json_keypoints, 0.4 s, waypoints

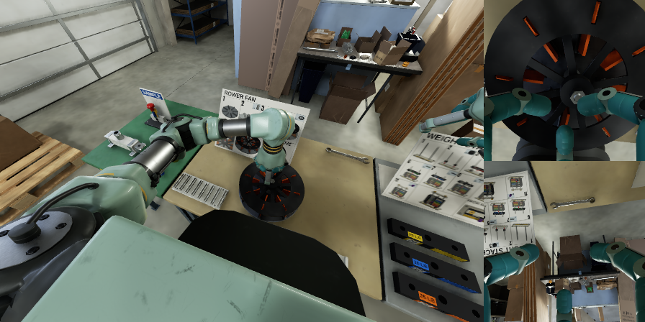R 506 -320 438, 56 -9 -82, 60 73 33, 60, tips 0 -38 146, 33 19 146, -33 19 146. L 441 37 162, 2 -4 -100, 60 -80 5, 30, tips 0 23 132, 20 -11 132, -20 -11 133. Base. Head 19 52. Camera 97 22 674, 57 20 -79, 33 -94 0
{"right": {"points": [438.4, -308.7, 536.5, 482.1, -349.6, 424.9, 530.1, -290.5, 451.1], "thumb": [0.0, -37.7, 146.0], "index": [33.4, 19.2, 146.5], "middle": [-33.4, 19.2, 146.4]}, "left": {"points": [438.5, 42.1, 282.2, 455.7, 16.9, 163.5, 426.1, 56.6, 161.1], "thumb": [0.0, 22.9, 132.4], "index": [19.7, -11.5, 132.2], "middle": [-20.0, -10.9, 132.8]}, "base": [0.0, 0.0, 0.000], "head": [0.334, 0.915]}

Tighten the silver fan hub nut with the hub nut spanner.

{"right": {"points": [438.2, -307.4, 536.8, 481.8, -348.6, 425.3, 530.0, -289.2, 451.5], "thumb": [0.0, -37.2, 146.0], "index": [33.2, 18.5, 146.4], "middle": [-32.8, 18.6, 146.3]}, "left": {"points": [446.9, 169.0, 389.2, 486.3, 130.6, 279.7, 445.1, 155.9, 267.4], "thumb": [0.0, 23.7, 132.4], "index": [19.8, -11.6, 132.2], "middle": [-20.0, -11.1, 132.8]}, "base": [0.2, 0.0, 0.000]}
